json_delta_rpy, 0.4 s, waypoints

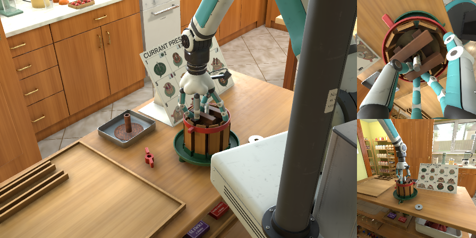R 557 55 174, 0 0 -100, -47 88 0, 22, tips 0 -20 147, 89 -29 145, 11 15 146, -10 15 146, -89 -29 145. Base. Camera -372 504 847, 77 -32 -56, -40 -92 -3

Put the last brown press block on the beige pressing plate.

{"arm": {"position": {"x": -0.4, "y": -0.6, "z": 39.5}, "grip": 0.22, "thumb": {"thumb_x": 0.0, "thumb_y": -7.4, "thumb_z": 0.0}, "index": {"index_x": 14.5, "index_y": -4.6, "index_z": -8.6}, "middle": {"middle_x": 4.2, "middle_y": 5.2, "middle_z": 0.0}, "ring": {"ring_x": -4.4, "ring_y": 5.2, "ring_z": 0.0}, "little": {"little_x": -17.5, "little_y": -5.6, "little_z": -9.6}}, "base": {"forward": -0.1, "left": 0.0, "turn_left": 0.0}}
